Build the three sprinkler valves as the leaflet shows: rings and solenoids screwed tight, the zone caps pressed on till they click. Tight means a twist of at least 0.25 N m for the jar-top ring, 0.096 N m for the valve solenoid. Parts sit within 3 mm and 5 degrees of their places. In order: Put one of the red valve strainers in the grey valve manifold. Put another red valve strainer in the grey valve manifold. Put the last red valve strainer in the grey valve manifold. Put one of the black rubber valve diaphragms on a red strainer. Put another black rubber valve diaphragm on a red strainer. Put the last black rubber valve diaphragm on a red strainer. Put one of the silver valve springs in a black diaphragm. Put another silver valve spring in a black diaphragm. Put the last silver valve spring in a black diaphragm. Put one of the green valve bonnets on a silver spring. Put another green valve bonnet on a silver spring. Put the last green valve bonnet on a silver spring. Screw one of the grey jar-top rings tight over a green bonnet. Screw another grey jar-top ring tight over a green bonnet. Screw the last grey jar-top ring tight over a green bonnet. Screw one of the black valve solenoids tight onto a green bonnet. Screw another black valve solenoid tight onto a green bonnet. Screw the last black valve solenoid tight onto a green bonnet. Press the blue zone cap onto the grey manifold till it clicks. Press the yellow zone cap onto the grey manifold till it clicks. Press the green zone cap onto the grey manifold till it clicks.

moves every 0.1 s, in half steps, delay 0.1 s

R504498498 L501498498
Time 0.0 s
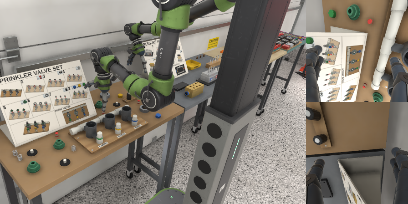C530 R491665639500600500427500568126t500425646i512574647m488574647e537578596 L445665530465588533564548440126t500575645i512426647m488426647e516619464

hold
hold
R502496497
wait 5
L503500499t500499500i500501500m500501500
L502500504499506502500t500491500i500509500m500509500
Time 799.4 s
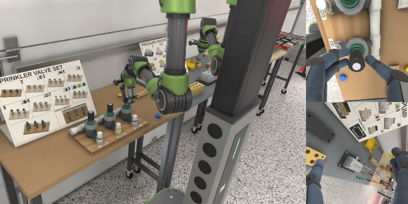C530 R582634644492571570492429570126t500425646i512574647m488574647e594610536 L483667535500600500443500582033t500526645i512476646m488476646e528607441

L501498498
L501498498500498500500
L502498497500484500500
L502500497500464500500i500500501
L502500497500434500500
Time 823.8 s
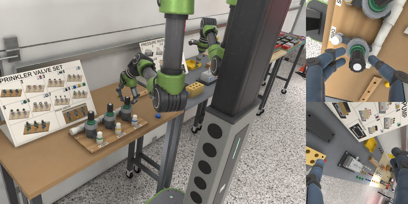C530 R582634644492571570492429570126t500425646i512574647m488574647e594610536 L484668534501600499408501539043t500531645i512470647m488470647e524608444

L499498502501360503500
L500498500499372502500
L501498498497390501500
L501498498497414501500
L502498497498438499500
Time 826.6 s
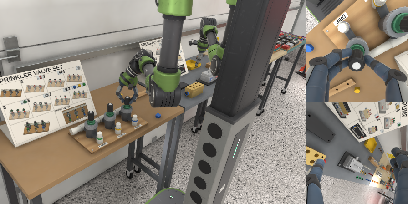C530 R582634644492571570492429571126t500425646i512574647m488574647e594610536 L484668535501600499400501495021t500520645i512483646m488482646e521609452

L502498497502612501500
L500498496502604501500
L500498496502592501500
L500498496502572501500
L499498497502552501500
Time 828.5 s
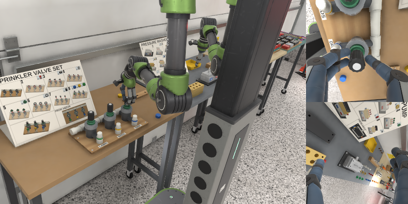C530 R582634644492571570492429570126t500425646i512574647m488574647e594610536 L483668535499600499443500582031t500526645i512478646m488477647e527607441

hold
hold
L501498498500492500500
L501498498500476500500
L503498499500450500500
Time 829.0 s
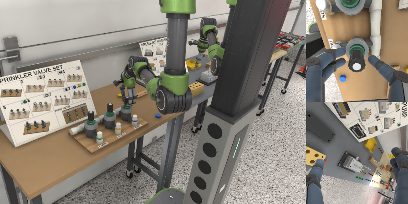C530 R582634644492571570492429570126t500425646i512574647m488574647e594610536 L483668535499600499442500581043t500531645i512470646m488470647e527607441

L502500497500420500500
L501500498500394500500
L500498500502376501500
L499498502501366503500
L496498502501360503500
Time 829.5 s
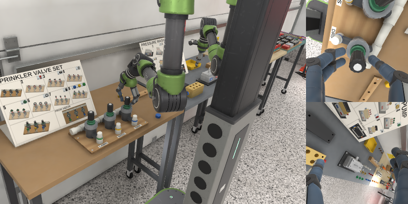C530 R582634644492571570492429570126t500425646i512574647m488574647e594610536 L484668534501600499408501539044t500531645i512470646m488470647e523608445

L497498501499366502500
L500496500499378502500
L501496498497402501500
L501496498497426501500
L501498498498452499500
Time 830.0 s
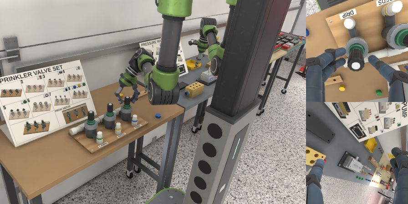C530 R582634644492571570492430571126t500425646i512574647m488574647e594610536 L483668535500600500412500452044t500531645i512470646m488470647e519610459

L502500497498474499500
hold
L501500498500496500500
hold
hold
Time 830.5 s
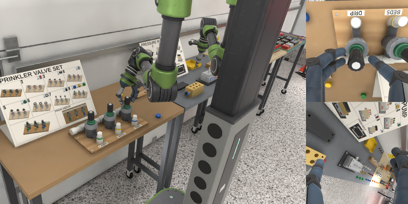C530 R582634644492571570492429570126t500425646i512574647m488574647e594610536 L483668535500600499424500435044t500531645i512470646m488470647e518610463

Lt500496500i500504500m500505500
Lt500488500i500512500m500512500
Lt500488500m500512500
Lt500489500i500511500m500511500
Lt500497499i500503499m500503499
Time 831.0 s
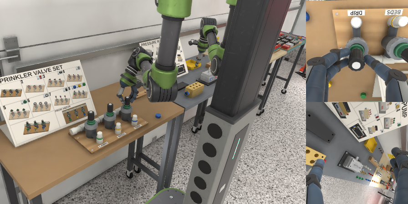C530 R582634644492571570492429571126t500425646i512574647m488574647e594610536 L483668535500600500424500435024t500521646i512480647m488481647e518610463

L502500497t500493497i500505498m500505498
Lt500487494i500509496m500509496
Lm500510496
Lt500487495i500510497m500511496
hold
L501498498500502500500
L501498498500514500500
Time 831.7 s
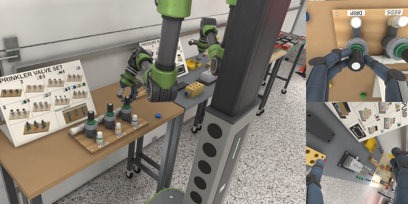C530 R582634644492571570492429570126t500425646i512574647m488574647e594610536 L483668535500600500424500435020t500519645i512482646m488482646e518610463

L501498498500532500500
L501498498500556500500
L502496497500578500500
L504498498500594500500
L504498498500604500500
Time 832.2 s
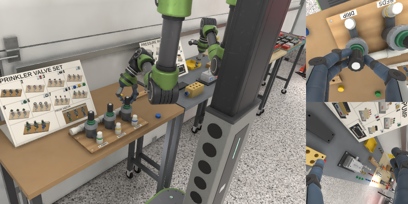C530 R582634644492571570492430571126t500425646i512574647m488574647e594610536 L483668535501600499407500462020t500519645i512482646m488482646e519610459

L502498497502602501500
L502498497502596501500
L502498497502580501500
L502498497502564501500
L502498497502542501500
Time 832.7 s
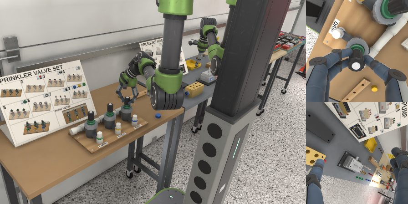C530 R582634644492571570492429571126t500425646i512574647m488574647e594610536 L483668535500600499405501530020t500519645i512482646m488483646e523609447

hold
L501498494
hold
hold
hold
L501498494500508500500
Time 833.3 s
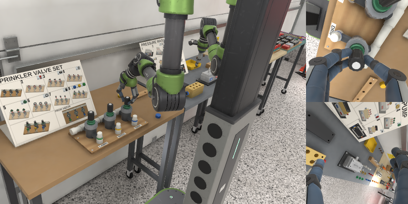C530 R582634644492571570492430571126t500425646i512574647m488574647e594610536 L484668535500600500408500539020t500519645i512482646m488483646e523608445

L501498494500516500500
L501498494500526500500
L501498494500534500500
L501498494500534500500m500508497
L500498493500528500500
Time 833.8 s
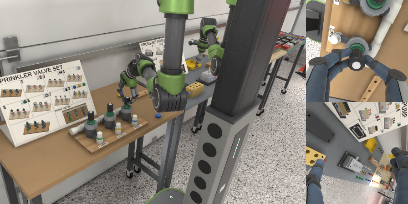C530 R582634644492571570492430571126t500425646i512574647m488574647e594610536 L484668535500600500414500551020t500519645i512482646m488484646e524608444

L500498493500520500500
hold
hold
hold
hold
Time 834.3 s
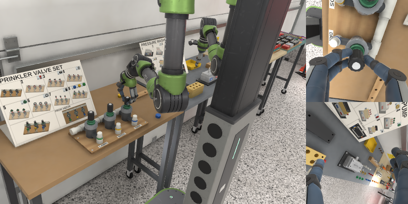C530 R582634644492571570492430571126t500425646i512574647m488574647e594610536 L484668535500600500420500560020t500519645i512483646m488483646e525608443

Lt500490497i500506498m500507498
Lt500497499i500502499m500502499
Lt500501500i500499500m500499500
Lt500502500i500498500m500498500
Lt500503500i500496500m500497500
Lt500503500i500495500m500496500
Lt500513500i500487500m500487500
Lt500514500i500484500m500484500
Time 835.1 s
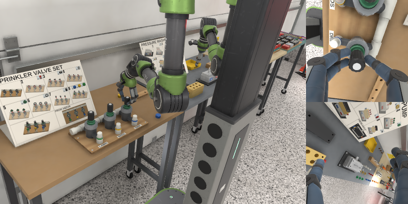C530 R582634644492571570492429570126t500425646i512574647m488574647e594610536 L484668534500600500420500560029t500524645i512478646m488478646e525608442

hold
Li500493500
hold
hold
hold
hold
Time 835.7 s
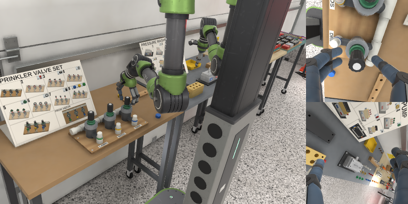C530 R582634644492571570492429570126t500425646i512574647m488574647e594610536 L484668535500600500420500560057t500537645i512464646m488463646e525608442

L501488498t500498500i500501500m500501500
L501474498t500493500i500505500m500505500
L502454497t500497500i500502500m500502500
L505442496500498500500t500493499i500506499m500506499
L517442503500490500500t500502500i500499500m500499500
L532452512500482500500m500499500
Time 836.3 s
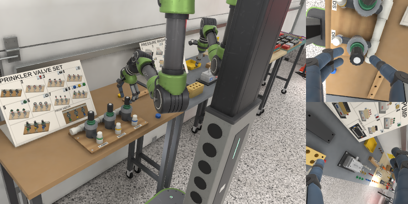C530 R582634644492571570492429570126t500425646i512574647m488574647e594610536 L484661534500600500420500560047t500531645i512468646m488468646e525608442

L552474523500472500500t500504501m500498501
L567494527500464500500
L575508529500460500500
L579514531500458500500
L579514531500456500500
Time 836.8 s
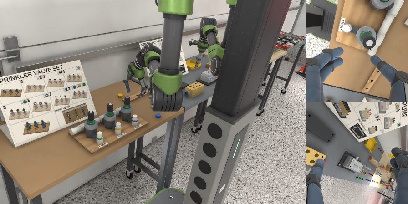C530 R582634644492571570492429570126t500425646i512574647m488574647e594610536 L494657539500600500410500544053t500535646i512466646m488466647e521608446

L581516532500456500500
L576524528500456500500
L571534525500456500500
L564544521500456500500
L562550517500458500500
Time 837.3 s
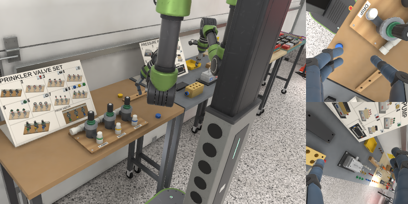C530 R582634644492571570492430571126t500425646i512574647m488574647e594610536 L509662545499600500401499514053t500535646i512466646m488466647e518610457

L558552515498458499500
L555554513499458497500
L550552513501460498500
L547550511500464500500
L536550509500470500500
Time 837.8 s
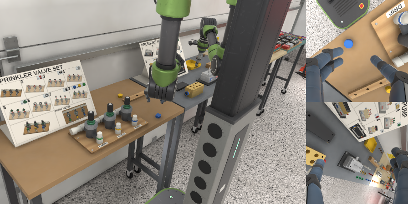C530 R582634644492571570492430571126t500425646i512574647m488574647e594610536 L521673549500600500401500484053t500535646i512466646m488466647e520610468

L528554504500476500500
L516554500501482498500
L511550497501486498500
L506542497501488498500
L505532499
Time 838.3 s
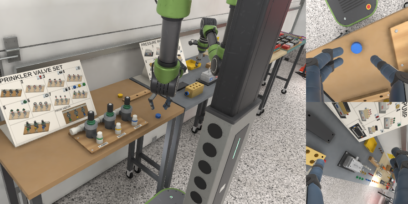C530 R582634644492571570492430571126t500425646i512574647m488574647e594610536 L527683550500600500405499468053t500535646i512466646m488466647e522609475

L503518499500494500500
hold
hold
hold
hold
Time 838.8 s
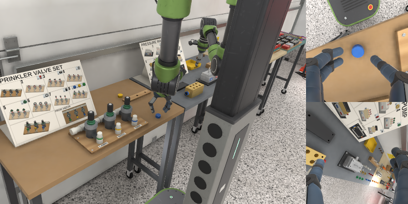C530 R582634644492571570492430571126t500425646i512574647m488574647e594610536 L527688551500600499407500464053t500535646i512466646m488466647e523609477

L499508495501500498500t500498500i500501501m500501500
L497518494502500497500t500495499i500503500m500504499
L495526493503500495500t500498500i500501500m500501500
L494528494504500493500t500495499i500504499m500505499
L496524495t500499500i500502500m500502500
L499520497t500496500i500503500m500503500
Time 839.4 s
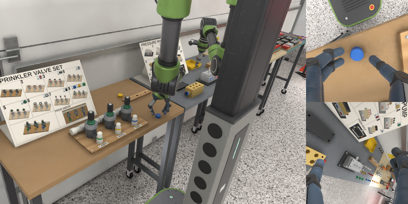C530 R582634644492571570492430571126t500425646i512574647m488574647e594610536 L527692550503600501407503464045t500531645i512468646m488469646e522609476

L501516498t500501500i500501500m500500501
L501510498
L501506498t500502500
hold
hold
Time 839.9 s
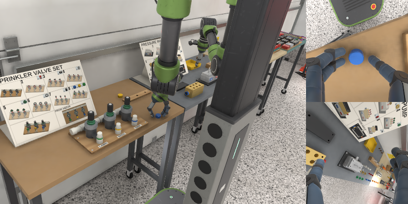C530 R582634644492571570492430571126t500425646i512574647m488574647e594610536 L526695550504600501407504464044t500531645i512470646m488470647e522609477

hold
L501500498t500497500i500504500m500505499
Lt500489500i500511500m500513499
Lt500489500i500511500
Lt500499500i500501500m500501500
L499500497t500496499i500503499m500503499
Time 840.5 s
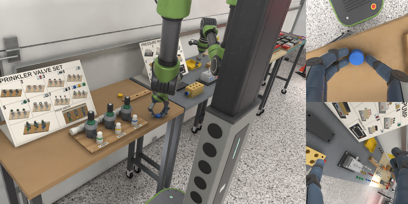C530 R582634644492571570492430571126t500425646i512574647m488574647e594610536 L527695550504600501407504464027t500523645i512478646m488479646e522609477

Lt500492497i500506498m500506498
Lt500488497i500509498m500509498
hold
Lt500492498m500507498
Li500508498
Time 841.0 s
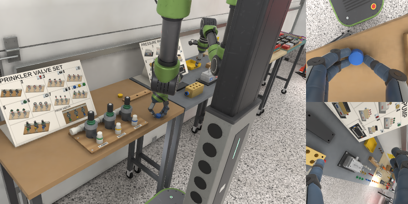C530 R582634644492571570492430571126t500425646i512574647m488574647e594610536 L526695550504600501407504464022t500519644i512480646m488481646e522609477

L501492498
L500480496
L497464494
L491450488
L480436479500496500500
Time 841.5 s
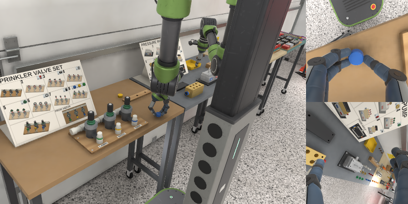C530 R582634644492571570492430571126t500425646i512574647m488574647e594610536 L526691550504600501407504464022t500519644i512481646m488481646e522609476

L470428469500494500500
L457428462500492500500
L448436454500490500500
L439450449500488500500
L432466442500488500500
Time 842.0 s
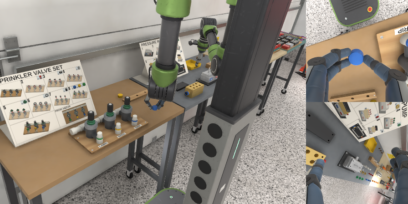C530 R582634644492571570492429571126t500425646i512574647m488574647e594610536 L519678543504600502409504459022t500519644i512481646m488481646e519610466

L428478440500486500500
L428484440500486500500
L434490442500488500500
L440494445500490500500
L447500451502492501500
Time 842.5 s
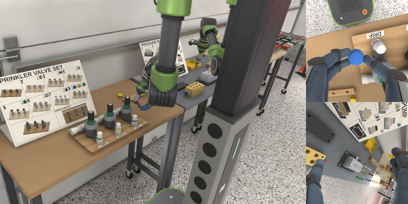C530 R582634644492571570492429570126t500425646i512574647m488574647e594610536 L504674532505600502413505451022t500519644i512481646m488481646e519610454

L455504458502494501500
L463506465502494501500
L472504472
L481502480
hold
